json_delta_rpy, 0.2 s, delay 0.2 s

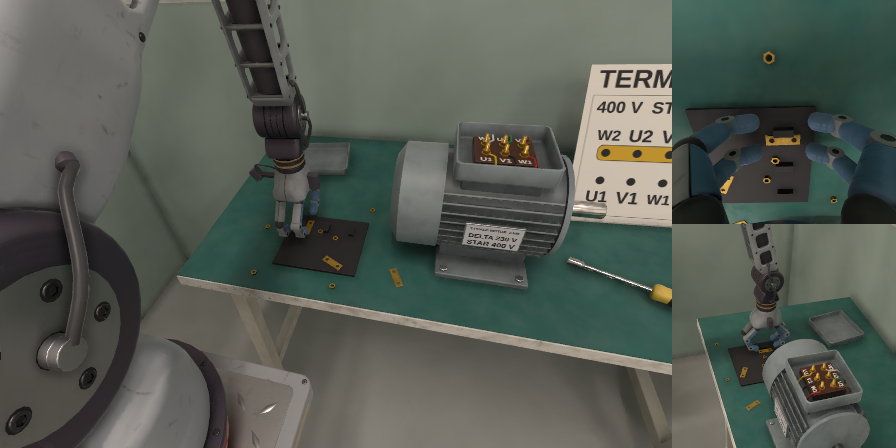R 746 41 16, 0 0 -100, 100 0 0, 48, tips 18 -32 131, 18 32 130, -18 31 130, -18 -32 130. Base. Camera 225 -214 535, 70 23 -68, 25 -96 -7

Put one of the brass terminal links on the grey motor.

{"arm": {"position": {"x": 0.2, "y": 0.3, "z": -2.6}, "rotation": {"roll": 0.0, "pitch": 0.1, "yaw": 0.3}}}
